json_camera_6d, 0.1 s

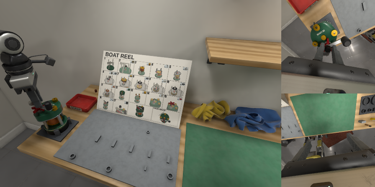R 396 4 198, 0 81 58, 97 13 -18, 110. L -372 29 499, 0 81 58, 47 51 -72, 24. Base. Head 13 36. Camera 481, 0 -81 -58
{"right": {"position": [0.396, 0.004, 0.198], "rotation": [0.227, -0.567, 0.792, 0.974, 0.132, -0.184], "gripper": 0.110}, "left": {"position": [-0.372, 0.029, 0.499], "rotation": [0.881, -0.271, 0.387, 0.473, 0.514, -0.716], "gripper": 0.024}, "base": [0.000, 0.000, 0.000], "head": [0.229, 0.621]}

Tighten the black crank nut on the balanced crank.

{"right": {"position": [0.396, 0.004, 0.198], "rotation": [0.226, -0.567, 0.792, 0.974, 0.132, -0.184], "gripper": 0.110}, "left": {"position": [-0.373, 0.028, 0.499], "rotation": [0.711, -0.411, 0.571, 0.703, 0.411, -0.580], "gripper": 0.000}, "base": [0.000, 0.000, 0.000], "head": [0.228, 0.621]}
